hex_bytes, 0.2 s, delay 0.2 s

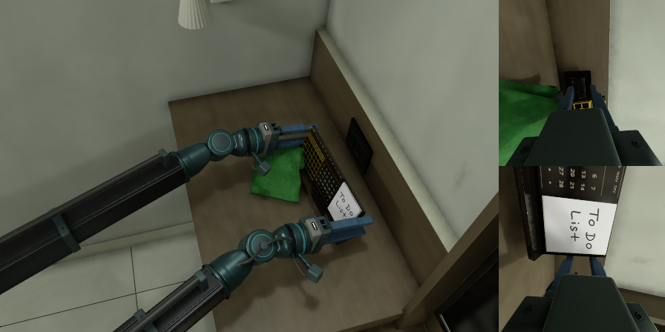R 236 804 452, 93 19 30, 18 -98 6, 31. L 148 804 711, 93 19 31, 18 -98 6, 31. Camera 1706, 0 80 61, 100 0 0

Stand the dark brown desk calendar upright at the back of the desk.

72775384B8CC7C980D9E37257638808D37D37F79E3
